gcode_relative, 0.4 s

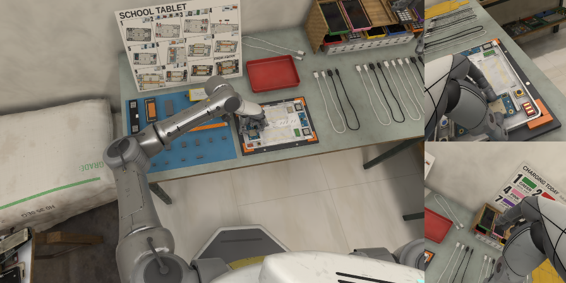R 593 -325 465, 0 0 -100, 100 0 0, 104, tips 9 -10 133, 25 112 135, 7 113 135, -11 113 131. L 546 -25 19, -35 -5 -94, -12 99 -1, 10, tips 17 -33 122, 18 -70 124, 7 -47 73, -11 -45 65. Base. Camera 159 132 956, 36 -1 -93, -6 -100 -1

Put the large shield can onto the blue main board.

T2 G91 G1 X-0.4 Y-0.2 Z-1.7 A-2.4 B-2.7 C0.5 S0.0
